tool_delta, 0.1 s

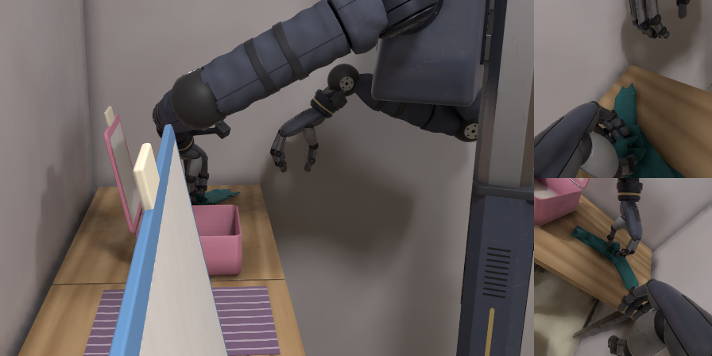R 71 426 1561, 1 100 1, -100 1 0, 38, tips 15 20 124, 21 73 125, 4 73 125, -12 74 121, -28 76 109. L -149 473 1480, 0 100 0, -21 0 -98, 31, tips 15 -24 124, 21 -69 125, 4 -70 125, -12 -70 122, -27 -72 110. Base. Camera 510, 0 28 96, 100 -1 0

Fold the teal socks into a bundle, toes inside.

R500500500500500500501t500500500i500500500m500501500r500500500l500500500 L501499488500500501501t500500500i500499500m500500500r500500500l500500500 B500500500
